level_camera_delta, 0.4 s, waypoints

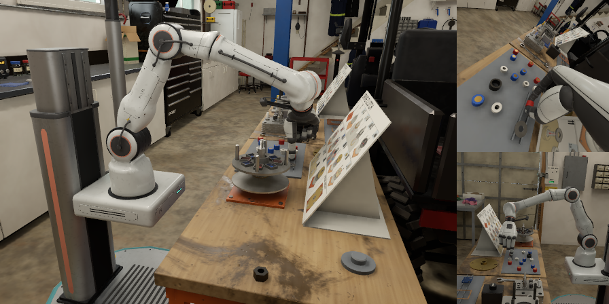R 229 389 1105, 1 100 4, 26 -4 97, 3, tips 21 48 176, 23 82 178, 9 62 91, -14 58 81, -31 59 73. Base. Camera 419, 0 33 94, 100 -1 0

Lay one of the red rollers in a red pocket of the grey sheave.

R495457489500500500497t501512496i502488496m500501498r500502499l500500499 B500500500
